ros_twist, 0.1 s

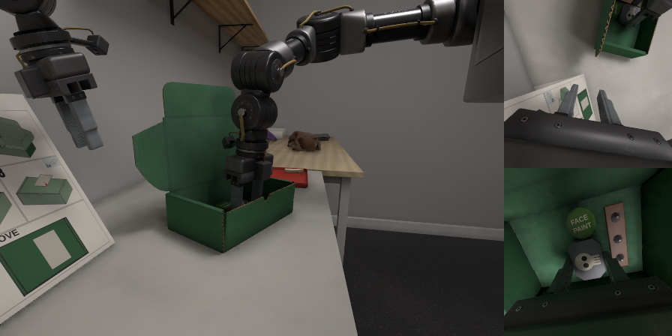R 513 45 830, 8 1 -100, -15 -99 -2, 55. L 664 286 995, -7 -26 -96, -99 16 3, 36. Base. Camera 226 539 1052, 47 -85 -22, -87 -49 1

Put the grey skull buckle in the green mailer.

right_twist: {linear: {x: 0.001, y: 0.002, z: -0.021}, angular: {x: 0.00, y: 0.00, z: 0.00}}
right_gripper: {position: 0.069}
left_twist: {linear: {x: 0.000, y: 0.000, z: 0.000}, angular: {x: 0.00, y: 0.00, z: 0.00}}
left_gripper: {position: 0.036}
cmd_vel: {linear: {x: 0.000, y: 0.000}, angular: {z: 0.00}}
